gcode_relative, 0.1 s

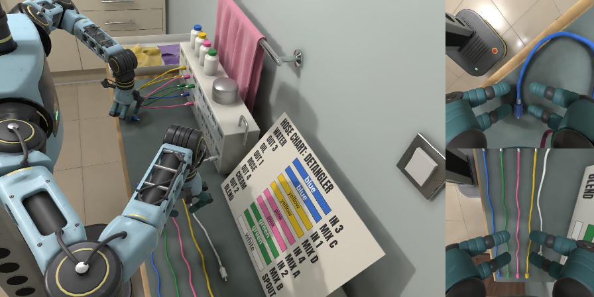R 362 -261 907, 0 0 -100, 100 0 0, 24, tips 19 -20 109, 19 20 109, -19 20 109, -19 -20 109. L 307 252 795, -2 1 -100, 66 75 0, 23, tips 19 20 110, 19 -20 109, -19 -19 109, -19 20 109. Base. Camera 224 -723 1590, 31 65 -69, 93 -34 10

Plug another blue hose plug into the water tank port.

T2 G91 G1 X0.0 Y0.5 Z-1.5 A0.0 B0.0 C0.0 S23.1
